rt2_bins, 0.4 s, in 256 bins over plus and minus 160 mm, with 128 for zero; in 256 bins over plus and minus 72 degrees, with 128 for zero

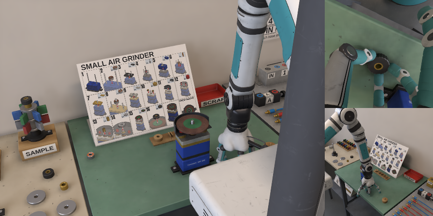R 451 -81 15, 0 1 -100, 52 85 0, 31, tips 0 -22 146, 89 -29 145, 13 19 146, -15 20 146, -89 -29 145. Base. Camera -272 417 775, 80 -29 -53, -37 -93 -5

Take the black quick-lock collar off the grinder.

0 128 128 128 128 128 128 180 128 95 145 134 126 125 144 151 140 111 155 143 121 126 125 128 128 128
